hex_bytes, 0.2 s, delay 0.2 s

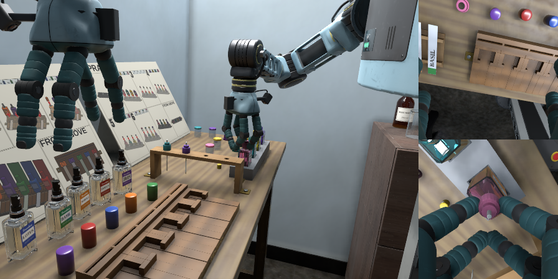R 87 217 750, 0 100 0, 55 0 -83, 13, tips 19 -14 131, 19 16 131, -19 5 130, -19 -6 130. L -146 82 350, 0 100 0, 13 0 99, 112, tips 19 66 131, 19 -66 131, -19 -66 131, -19 66 131. Base. Camera 301, 1 27 96, 100 -4 0

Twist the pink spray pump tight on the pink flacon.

800800800800800800D127FD7D180480083380380083C7FA8007CD803800800800800800800000800800800800800800800800800800800800800800800
